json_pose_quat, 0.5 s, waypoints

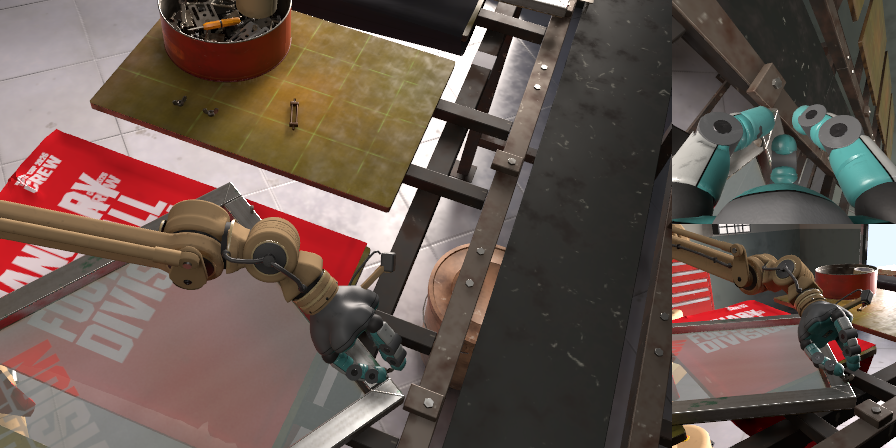R 827 -493 73, 48 -69 -53, -51 -72 47, 18, tips 0 -20 120, 17 10 121, -17 10 121. Camera 542 -850 1001, 27 52 -81, 92 -39 6
{"arm": {"position": [0.827, -0.493, 0.073], "rotation": [0.338, 0.860, -0.162, 0.346], "gripper": 0.018, "thumb": [0.000, -0.020, 0.120], "index": [0.017, 0.010, 0.121], "middle": [-0.017, 0.010, 0.121]}}

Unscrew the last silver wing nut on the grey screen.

{"arm": {"position": [0.827, -0.493, 0.057], "rotation": [0.361, 0.839, -0.244, 0.327], "thumb": [0.000, -0.020, 0.119], "index": [0.017, 0.009, 0.121]}}
